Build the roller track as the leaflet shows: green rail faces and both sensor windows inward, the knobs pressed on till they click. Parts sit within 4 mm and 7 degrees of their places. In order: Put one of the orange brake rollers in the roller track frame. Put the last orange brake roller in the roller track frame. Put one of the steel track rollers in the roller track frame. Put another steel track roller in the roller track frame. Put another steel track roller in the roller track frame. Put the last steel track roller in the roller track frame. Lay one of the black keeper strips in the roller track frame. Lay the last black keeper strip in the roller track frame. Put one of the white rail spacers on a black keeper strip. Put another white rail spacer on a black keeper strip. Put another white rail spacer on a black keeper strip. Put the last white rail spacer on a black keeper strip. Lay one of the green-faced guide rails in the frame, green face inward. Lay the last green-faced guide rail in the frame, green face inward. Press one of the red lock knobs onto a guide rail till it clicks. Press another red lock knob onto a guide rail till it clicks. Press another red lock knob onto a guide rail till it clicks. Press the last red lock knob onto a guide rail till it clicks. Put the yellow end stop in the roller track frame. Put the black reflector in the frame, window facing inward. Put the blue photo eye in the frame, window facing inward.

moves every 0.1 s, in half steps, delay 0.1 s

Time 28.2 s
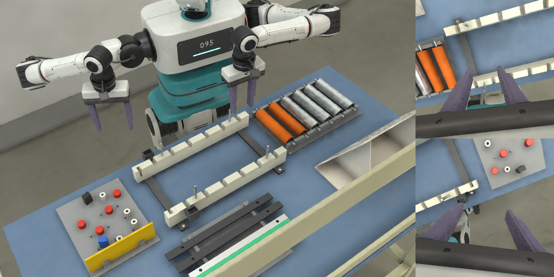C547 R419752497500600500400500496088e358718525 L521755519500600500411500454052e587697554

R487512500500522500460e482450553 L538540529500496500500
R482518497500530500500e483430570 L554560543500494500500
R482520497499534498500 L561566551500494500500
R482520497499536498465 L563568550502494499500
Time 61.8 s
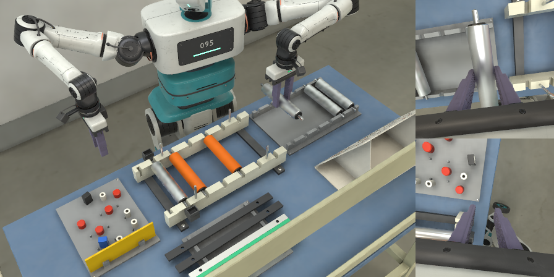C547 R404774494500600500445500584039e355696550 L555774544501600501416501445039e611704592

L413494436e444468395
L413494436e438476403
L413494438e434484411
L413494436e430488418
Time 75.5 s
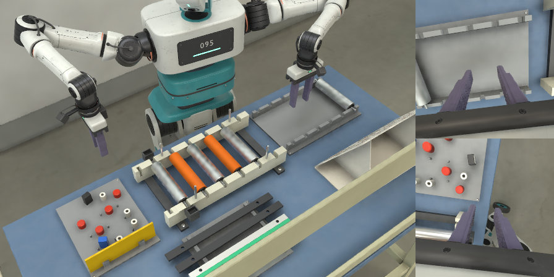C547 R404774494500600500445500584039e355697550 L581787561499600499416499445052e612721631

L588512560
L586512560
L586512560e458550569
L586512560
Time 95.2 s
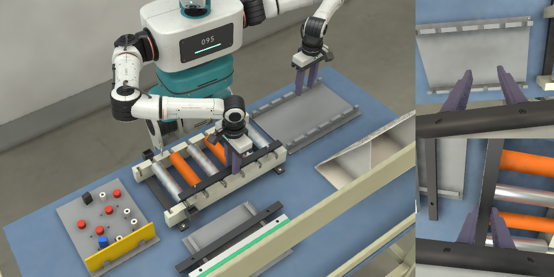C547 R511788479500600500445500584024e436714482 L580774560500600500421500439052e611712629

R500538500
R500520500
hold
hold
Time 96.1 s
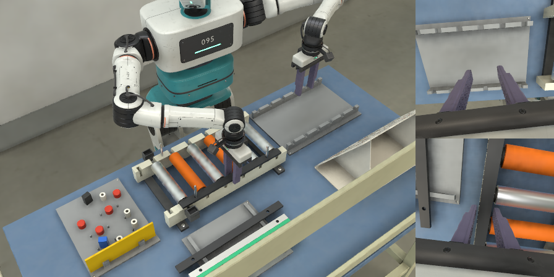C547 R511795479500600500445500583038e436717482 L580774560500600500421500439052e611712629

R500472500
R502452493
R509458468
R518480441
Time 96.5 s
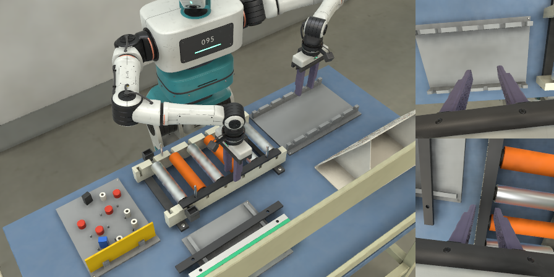C547 R511788477500600500445500583038e437714482 L580774560500600500421500439052e611712629

R526504417501498502500
R531520406
R530528402
R530528404498498499500
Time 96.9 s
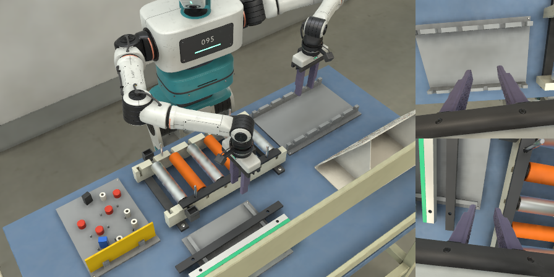C547 R517790459499600501444499583038e449718484 L580774560500600500421500439052e611712629

R526526419
R521520436
R514514456
R506506479
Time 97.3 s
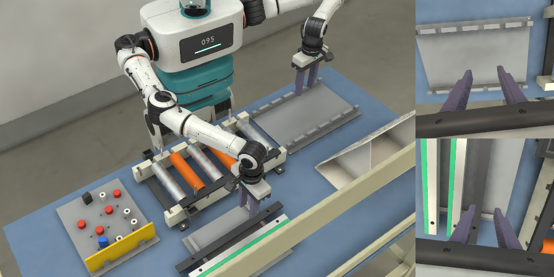C547 R522795443500600501444499583038e465723490 L580774560500600500421500439052e611712629

hold
hold
hold
R481506485
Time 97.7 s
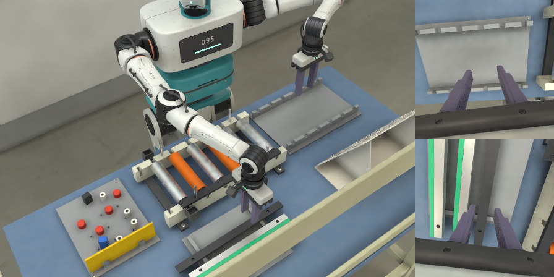C547 R522795442500600500443500583038e465724490 L580774560500600500421500439052e611712629

R458512471
R443522461
R440530459500502500500
R456538469
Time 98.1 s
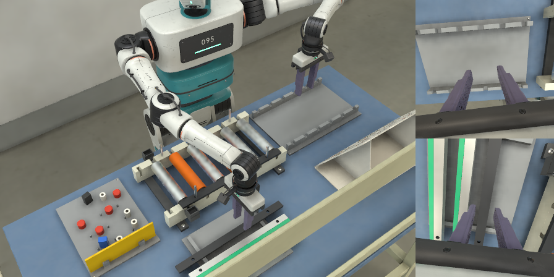C547 R513799435500600500444500583038e459726487 L580774560500600500421500439052e611712629

R478542483
R493536496
R499524498
hold
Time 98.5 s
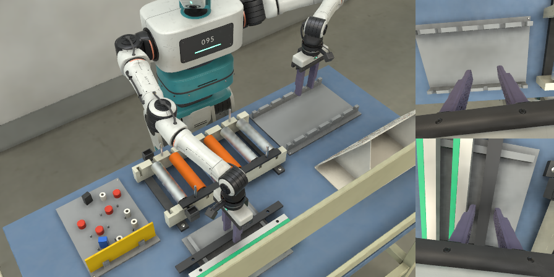C547 R508806432500600500444500583038e459730487 L580774560500600500421500439052e611712629

R500502500
hold
R500500500500500500477
hold
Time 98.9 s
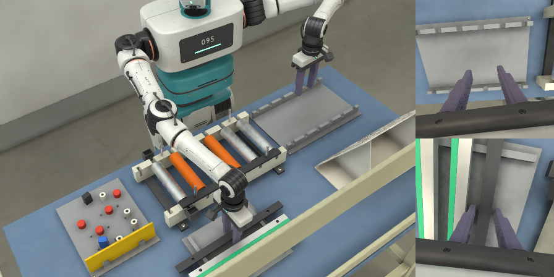C547 R508807432500600500444500583038e459730487 L580774560500600500421500439052e611712629

hold
hold
hold
hold
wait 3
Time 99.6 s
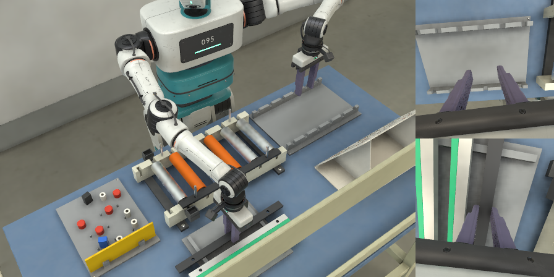C547 R508807432500600500444500583025e459730487 L580774560500600500421500439052e611712629

hold
R500488500
R500468500
R500448500
R500434500
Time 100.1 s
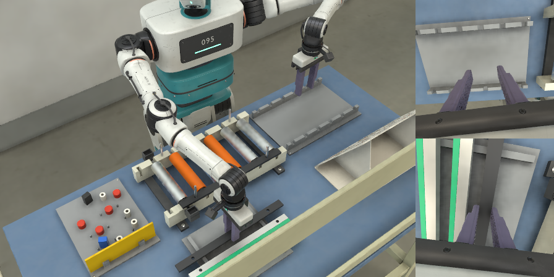C547 R509803432500600500444500583024e458727487 L580774560500600500421500439052e611712629

R500436500
R500450500
R498470501
R500486500
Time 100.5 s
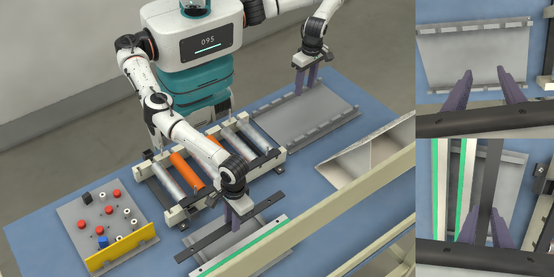C547 R509791431500600500444500583024e457721486 L580774560500600500421500439052e611712629

hold
hold
hold
R499476502
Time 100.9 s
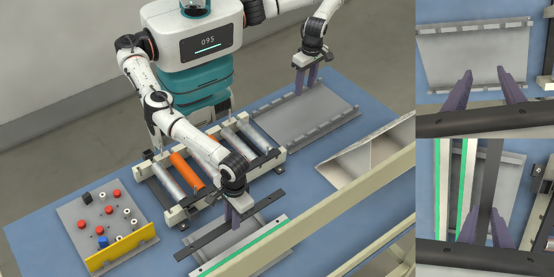C547 R509790432500600500444500583024e457721486 L580774560500600500421500439052e611712629

R497450505
R496424516
R493416531
R484432551
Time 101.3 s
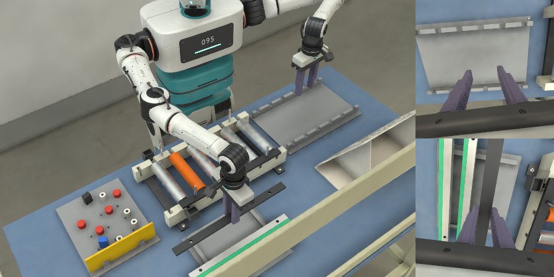C547 R508780433500600500444500583024e454716486 L580774560500600500421500439052e611712629

R479458571e419466488
R475480584e418476491
R472494596e424484495
R471500600e429494498
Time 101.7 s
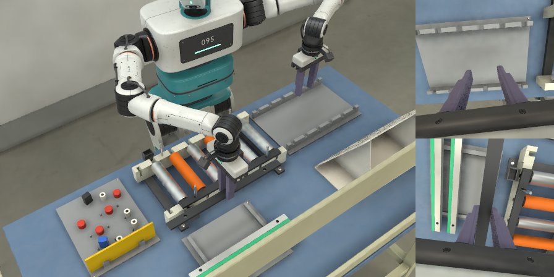C547 R503769450500600499444501583024e433707483 L580774560500600500421500439052e611713629

R471500600e442494500
R473500600502502501500
R473502600
R473502600
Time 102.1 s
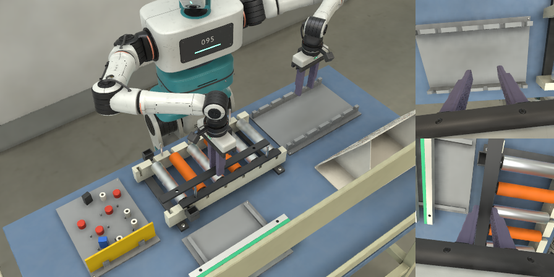C547 R497769472500600498445501583024e421706483 L580774560500600500421500439052e611712629

R471502600
R471502600
R473502600e481490506
R475504601e489486505
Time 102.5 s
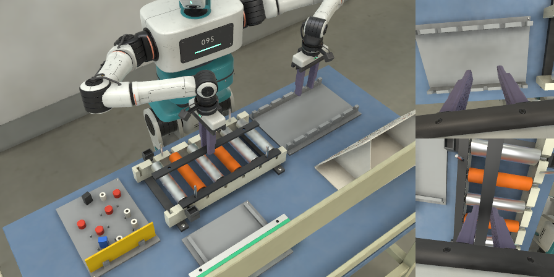C547 R490770494500600499445501583024e415704485 L580774560500600500421500439052e611712629

R473508602e494492502
R473512600e504492501
R474516595e510490499
R481524572e514496498
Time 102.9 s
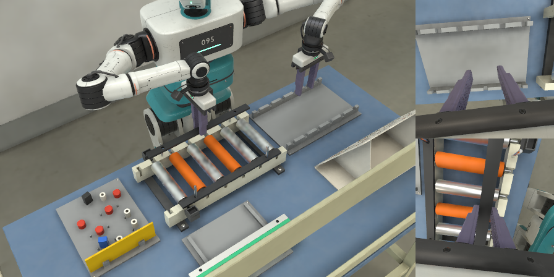C547 R484772516500600499445501583024e416702485 L580774560500600500421500439052e611712629

R490530545
R497522520
R500508506
hold
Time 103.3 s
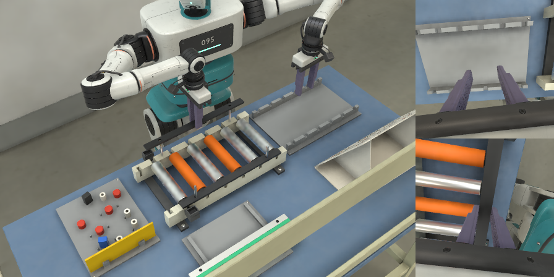C547 R481777524499600499445500583024e418703485 L580774560500600500421500439052e611713629

hold
R502506499
R502512499500502500500
R500512500
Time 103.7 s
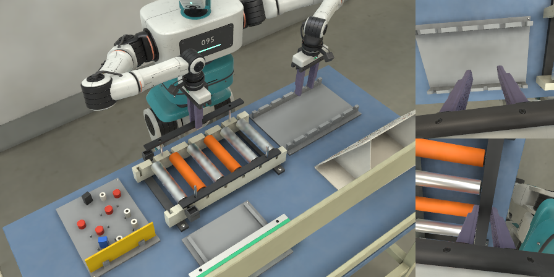C547 R481778524499600500445500584024e419704484 L580774560500600500421500439052e611713629

R500516500499500498500
R500536500
R500556500
R499562498
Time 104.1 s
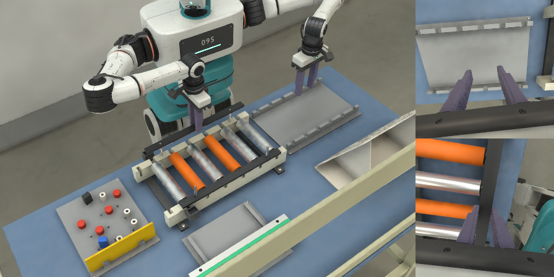C547 R481784524500600500446500584024e419708483 L580774560500600500421500439052e611713629

R500556500
R500536500
R502518499
hold
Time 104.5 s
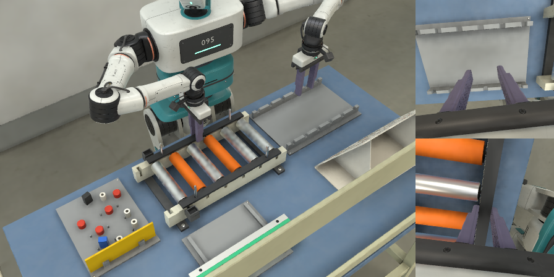C547 R481795524500600500445500584024e421713482 L580774560500600500421500439052e611713629

R500502500
hold
hold
R500502500500500500515
R500502500500500500514
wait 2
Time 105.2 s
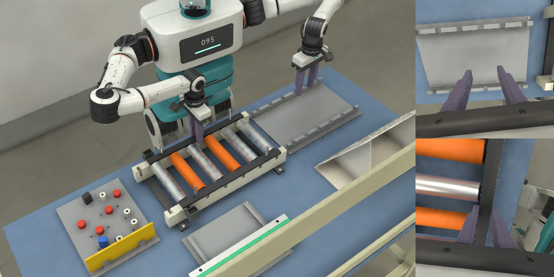C547 R482795524500600500445500584024e421713482 L580774560500600500421500439052e611713629

hold
hold
R500484500
R500456500e491468505
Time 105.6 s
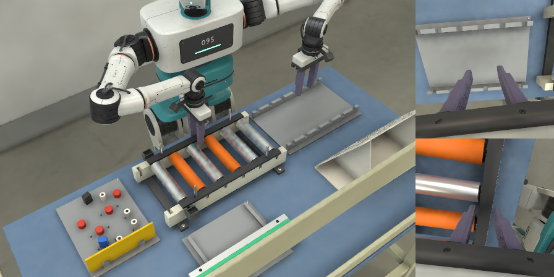C547 R481795524500600500445500584038e421713482 L580774560500600500421500439052e611713629

R490436488
R475430470
R458440450
R445458435
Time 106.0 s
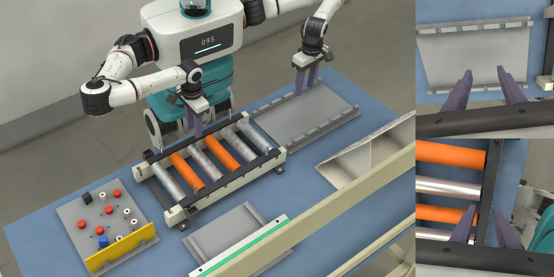C547 R478781519500600499445501584038e408707486 L580774560500600500421500439052e611713629

R439476426501500502494
R438486422
R436492423e420518540
R435498421499500502504
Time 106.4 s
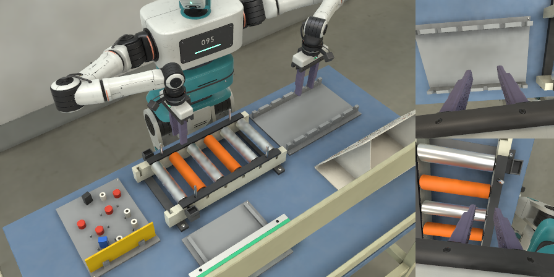C547 R466776505501600500445500584038e392710491 L580774560500600500421500439052e611713629

R437502420
R435506421
R435508421
R435510421
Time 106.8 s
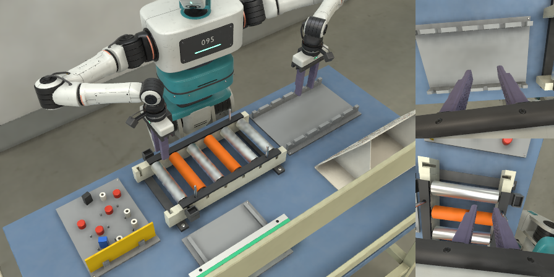C547 R450776486500600501445500584032e376716502 L580774560500600500421500439052e611713629

R436514423
R438520422
R438528424
R441536426
